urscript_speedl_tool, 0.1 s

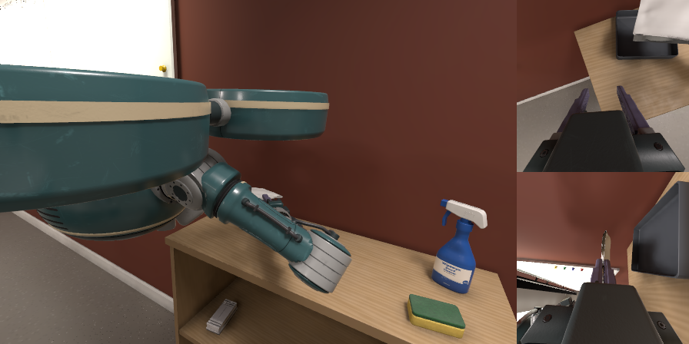R 33 316 810, -19 -1 98, 0 100 1, 2. L -200 308 894, 33 89 32, 69 0 -73, 53. Camera 459, 1 27 96, 100 -3 0

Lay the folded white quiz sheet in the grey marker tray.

speedl(in_tool([0.086, 0.011, 0.076, -0.05, -0.44, 0.00]), a=5) # right
rq_move(255) # right
speedl(in_tool([0.000, 0.000, 0.000, 0.00, 0.00, 0.00]), a=5) # left
rq_move(85) # left
